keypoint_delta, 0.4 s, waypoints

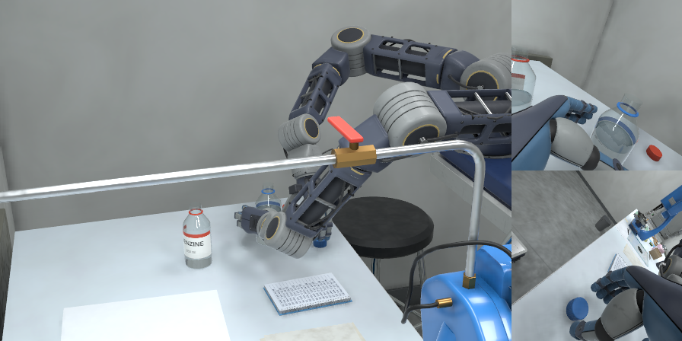R 123 748 1456, 0 100 0, 26 0 -97, 47, tips 13 10 105, 18 69 105, 3 69 105, -10 70 102. L 5 708 1459, 30 34 89, 95 0 -32, 81, tips 13 10 103, 18 -89 104, 3 -89 105, -11 -90 102. Camera 787, -1 38 92, 100 2 0

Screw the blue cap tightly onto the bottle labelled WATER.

R499522498518500506484499493t500500500i500500500m500500500r500500500 L510512534
